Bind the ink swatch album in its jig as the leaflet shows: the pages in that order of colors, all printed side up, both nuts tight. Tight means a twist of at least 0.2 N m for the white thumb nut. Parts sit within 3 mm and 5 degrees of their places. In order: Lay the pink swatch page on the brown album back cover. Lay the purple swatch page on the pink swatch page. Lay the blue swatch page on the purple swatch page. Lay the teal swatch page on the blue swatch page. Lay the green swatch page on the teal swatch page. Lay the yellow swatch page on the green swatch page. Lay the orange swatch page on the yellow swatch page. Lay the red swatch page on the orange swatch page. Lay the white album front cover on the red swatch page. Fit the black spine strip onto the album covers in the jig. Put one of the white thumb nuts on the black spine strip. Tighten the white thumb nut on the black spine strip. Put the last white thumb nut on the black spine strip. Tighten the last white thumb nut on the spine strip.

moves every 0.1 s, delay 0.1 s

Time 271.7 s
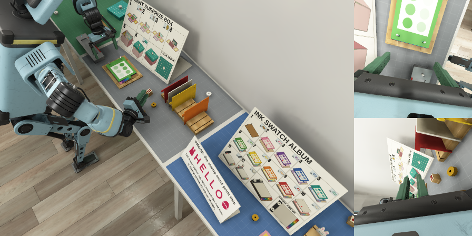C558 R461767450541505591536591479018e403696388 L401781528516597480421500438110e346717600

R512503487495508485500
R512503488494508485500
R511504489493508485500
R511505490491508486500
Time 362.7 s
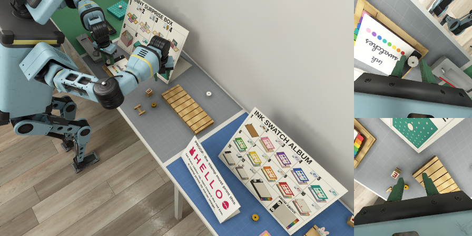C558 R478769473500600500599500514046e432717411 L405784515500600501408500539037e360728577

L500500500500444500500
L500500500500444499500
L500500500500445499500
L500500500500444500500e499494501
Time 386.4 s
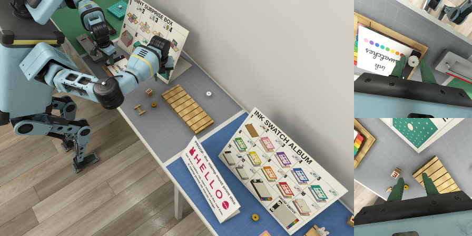C558 R478769473500600500599500514046e432717411 L405785515500600501418500557038e360728578

L500500500500444500500
L500500500500444500500
L500500500500445500500
L500500500500445500500
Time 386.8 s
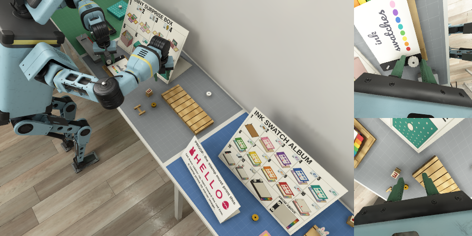C558 R478769473500600500599500514046e432717411 L405785515500600500402500478038e360728578

L500500500500445500500
L499500500500444500500
L499500500500444500500
L500500500500444500500
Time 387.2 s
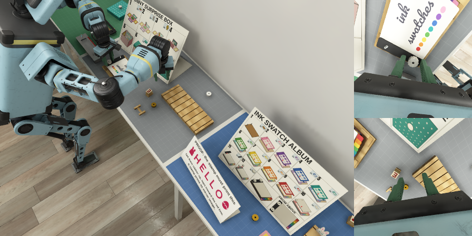C558 R478769473500600500599500514046e432717411 L405785515500600500449500414038e360727578

L500500500500444500500e500494499
L500500499500445500500
L500500499500445500500
L500500500500444500500
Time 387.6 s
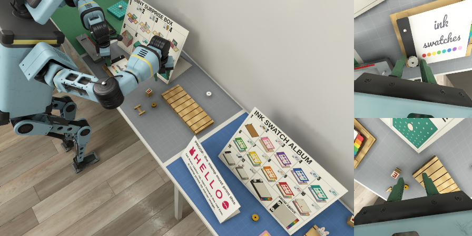C558 R478769473500600500599500514046e432716411 L405785515500600500518500402038e360725577

L500500500500445500500
L500500500500445500500
L500500500500444500500
L500500500500444500500
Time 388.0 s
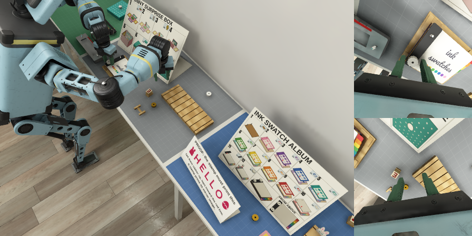C558 R478769473500600500599500514046e432717411 L405785515500600500590500456038e360724577

L500500500500445500500
L500500500500457500500
L500500500500478500500
hold
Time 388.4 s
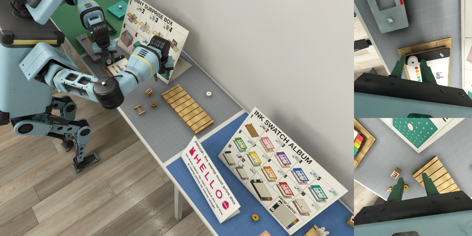C558 R478769473500600500599500514046e432717411 L405785515500600500597500523038e360722577

hold
L500500500500500500497
L500500500500500500508
L500500500500500500497
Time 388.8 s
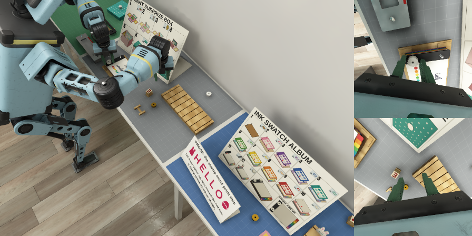C558 R478769473500600500599500514046e432717411 L405785515500600500597500525035e360722577

hold
L500500500500500500497
hold
L500500500500501500497
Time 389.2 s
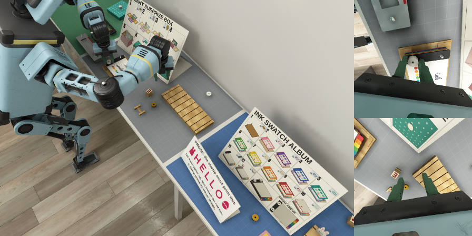C558 R478769473500600500599500514046e432717411 L405785515500600500597500525029e360722577

hold
L500500500500500500497
hold
L500500500500503500500
L500500500500523500500
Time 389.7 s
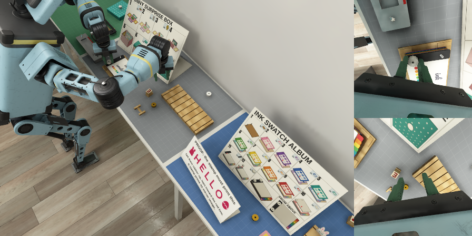C558 R478769473500600500599500514046e432717411 L405785515500600500597500524025e360722577

L500500500500544500500
L500500500500554500500
L501500500500555500500
L501500500500555500500
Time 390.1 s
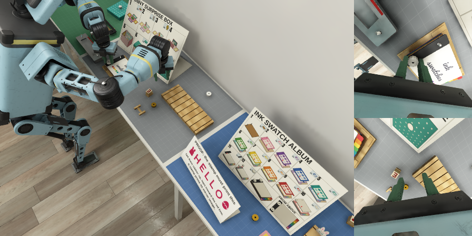C558 R478769473500600500599500514046e432717411 L405785515500600500596500472025e360724577

L501500500500555500500
L500500500500555500500
L500500500500556500500
L500500500500556500500
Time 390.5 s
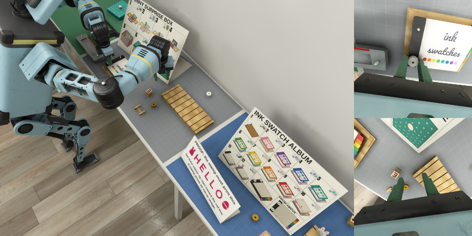C558 R478769473500600500599500514046e432717411 L405785515500600500545500411025e360726578

L501500500500555500500
L500500500500556500500
L500501500500556500500
L500501500500555500500
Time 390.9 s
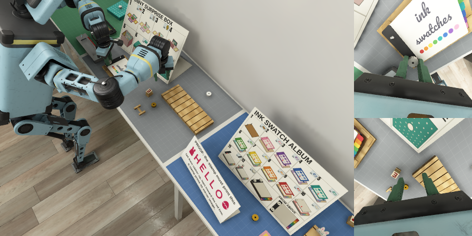C558 R478769473500600500599500514046e432717411 L405785515500600500475500403024e360727577

L500501500500556500500
L500500500500557500496
L500500500500556500508
L500500500500555500500
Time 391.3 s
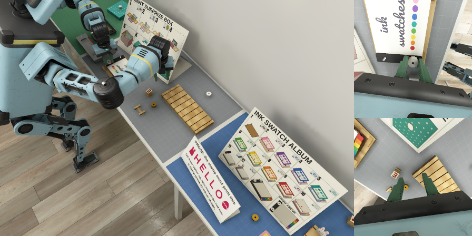C558 R478769473500600500599500514046e432717411 L405785515500600500407500462024e360728578

L500500500500556500500
L500500500500556500500
L500500500500556500500
L500500500500556500500
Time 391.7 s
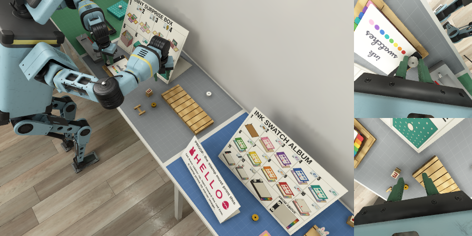C558 R478769473500600500599500514046e432717411 L405785515500600500409500542025e360729578

L501500500500556500500
L501500500500556500500
L501501500500556500500
L500501500500556500500
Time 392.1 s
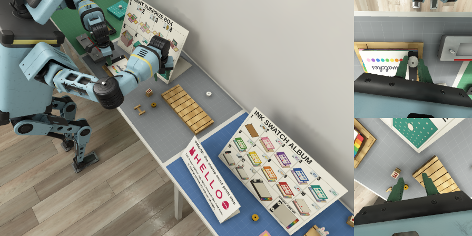C558 R478769473500600500599500514046e432717411 L405785515500600500469500595025e360729578

L500501499500556500500
L500500500500557500508
L500500500500552500500
L500500500500533500500
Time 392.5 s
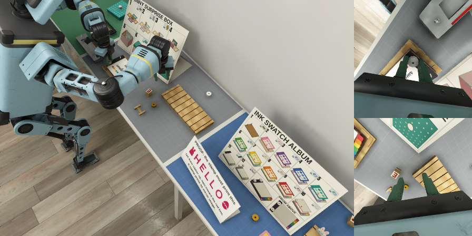C558 R478769473500600500599500514046e432717411 L405785515500600500548500588025e360730578

L500500500500513500500
hold
hold
hold
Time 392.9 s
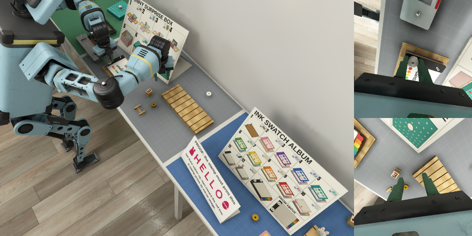C558 R478769473500600500599500514046e432717411 L405785515500600500572500569025e360730578

hold
L500500500500499500515
L500500500500499500513
L500500500500500500500
hold
L500500500500488500500
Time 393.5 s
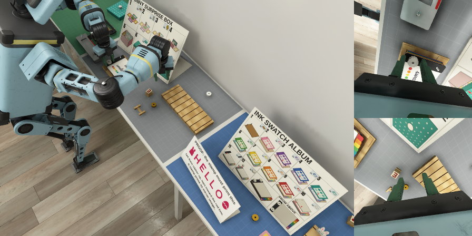C558 R478769473500600500599500514046e432717411 L405785515500600500572500570038e360730578

L500500500500466500500
L500500500500450500500
L500500500500445500500e500495500
L500500500500445500500
